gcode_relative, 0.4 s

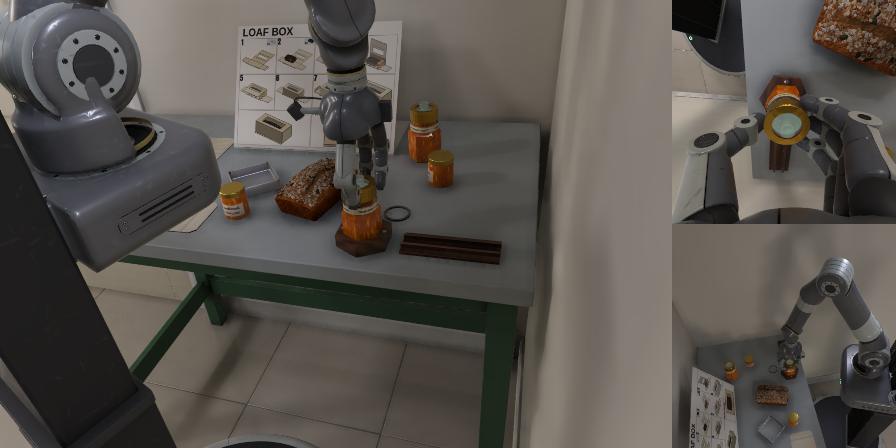R 414 -84 117, 0 0 -100, 92 39 0, 53, tips 0 -35 175, 30 28 177, 0 41 178, -30 27 177. Base. Camera -179 -592 568, 60 58 -56, 63 -76 -11

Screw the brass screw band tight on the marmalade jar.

G91 G1 X1.6 Y1.8 Z-0.9 A0.0 B0.1 C-47.8 S37.9
